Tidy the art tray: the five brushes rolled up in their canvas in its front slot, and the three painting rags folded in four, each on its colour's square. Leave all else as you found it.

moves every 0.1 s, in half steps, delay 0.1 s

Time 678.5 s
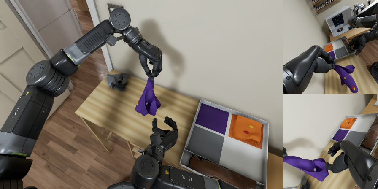C554 R513636315481536591596526510029t515525624i523569625m506569625r490540566l479539560e567631244 L505609350507597476406515532000t514459625i524450626m507452625r490457556l478459551e420589332

hold
hold
L501496497
hold
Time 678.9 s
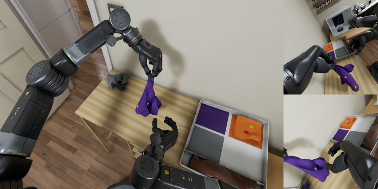C554 R513636315481536591596526510029t515525624i523569625m506569625r490540566l479539560e567631244 L505609350507597476406514532000t514459625i524450626m507452625r490457556l478459551e420589332

L501498497
hold
hold
hold
hold
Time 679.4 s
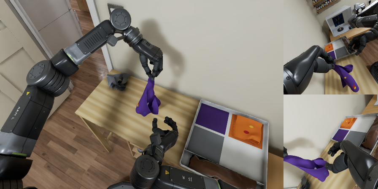C554 R513636315481536591596526510029t515525624i523569625m506569625r490540566l479539560e567631244 L506609350507597476406514532000t514459625i524450626m507452625r490457556l478459551e420589332

hold
hold
hold
hold
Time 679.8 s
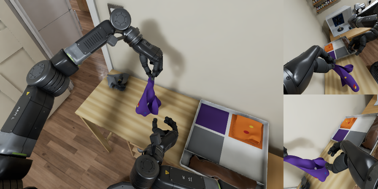C554 R513636315481536591596526510029t515525624i523569625m506569625r490540566l479539560e567631244 L506609350507597476406514532000t514459625i524450626m507452625r490457556l478459551e420589332

hold
hold
hold
hold
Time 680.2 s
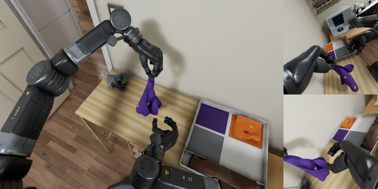C554 R513636315481536591596526510029t515525624i523569625m506569625r490540566l479539560e567631244 L506609350507597476406514532000t514459625i524450626m507452625r490457556l478459551e420589332

hold
hold
hold
hold
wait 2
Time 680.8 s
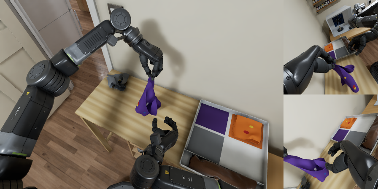C554 R513636315481536591596526510029t515525624i523569625m506569625r490540566l479539560e567631244 L506609350507597476406514532000t514459625i524450626m507452625r490457556l478459551e420589332

hold
hold
hold
hold
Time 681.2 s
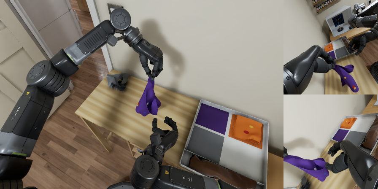C554 R513636315481536591596526510029t515525624i523569625m506569625r490540566l479539560e567631244 L506609350507597476406514532000t514459625i524450626m507452625r490457556l478459551e420589332

hold
hold
hold
hold
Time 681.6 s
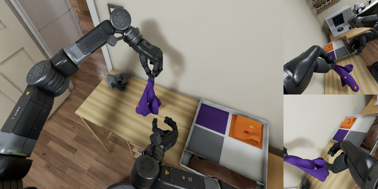C554 R513636315481536591596526510029t515525624i523569625m506569625r490540566l479539560e567631244 L506609350507597476406514532000t514459625i524450626m507452625r490457556l478459551e420589332

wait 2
R497500499502502495500t500502500i500498500m500498500e494512506
R494504500507504489500t500504499i500499500m500498499e486522509
R492510501509506484500t500502500m500498500e479530512
R492510501512510481500t500503499m500498499e472534512
